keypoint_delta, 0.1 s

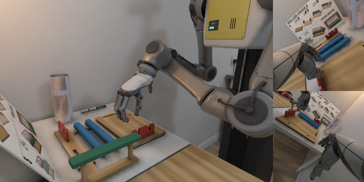R 34 270 894, -8 100 -6, -81 -10 -57, 104, tips 9 -10 133, 25 112 135, 7 113 135, -11 113 131. L -22 253 569, 0 100 0, 79 0 62, 42, tips 14 -22 134, 25 -80 135, 6 -80 135, -11 -81 131. Base. Camera 351, 0 28 96, 100 -1 0

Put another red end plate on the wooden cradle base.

R500500500 L472499500495500496502499502t500497500i500501500m500500500r500500500 B500500500
